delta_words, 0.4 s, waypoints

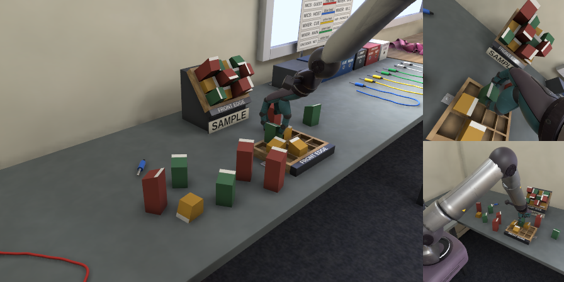R 181 428 905, -3 100 -2, -67 -1 74, 33, tips 15 23 124, 23 70 126, 6 71 125, -10 42 56, -21 41 51. Base. Camera 502, 0 46 89, 100 0 0

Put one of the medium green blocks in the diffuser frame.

R left 1 up 1 tipaway 0 open 7t500495500i500504500m500504500r500500500l500500500 B500500500
